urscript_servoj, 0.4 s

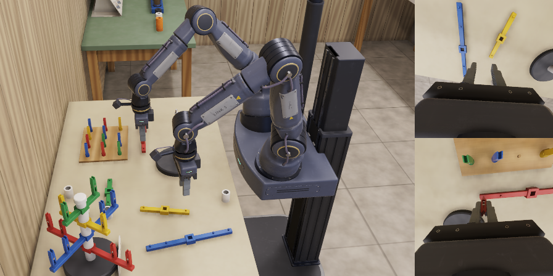R joints -21 50 -10 85 -15 51 23, 526 -92 71, 0 0 -100, 1 -100 0, 12. L joints -12 16 -23 111 -17 52 10, 398 294 151, 0 0 -100, 16 -99 0, 34. Torso joints 505. Base. Camera 480 1306 1071, -12 -80 -59, -99 12 3
servoj([-0.3643, 0.8721, -0.1832, 1.4898, -0.2643, 0.8887, 0.4057]) # right
rq_move(228) # right
servoj([-0.2107, 0.2754, -0.4035, 1.9419, -0.3036, 0.9018, 0.1661]) # left
rq_move(176) # left
set_torso([0.505])
set_base([0.000, 0.000, 0.0000])

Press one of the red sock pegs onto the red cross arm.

servoj([-0.3545, 0.8872, -0.1806, 1.4951, -0.2624, 0.8618, 0.4030]) # right
rq_move(255) # right
servoj([-0.2107, 0.2745, -0.4035, 1.9427, -0.3039, 0.9012, 0.1661]) # left
set_base([0.000, 0.000, 0.0001])
